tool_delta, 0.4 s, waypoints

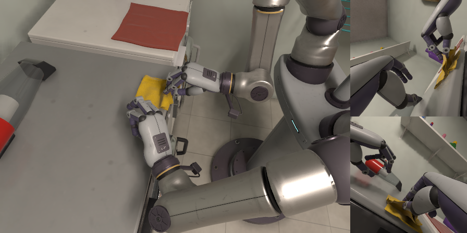R 11 531 450, -72 68 14, -67 -73 12, 0, tips 17 44 137, 23 56 138, 5 53 138, -11 28 71. L -76 508 337, -62 44 64, 0 83 -56, 40, tips 17 -23 137, 25 -80 138, 6 -80 138, -11 -31 88. Camera 574, 4 83 56, 100 -5 0

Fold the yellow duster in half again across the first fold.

Rt504541477i498476489m500480487r500500500 L500500500500500500501t500501499i500500500m500500500r500500500
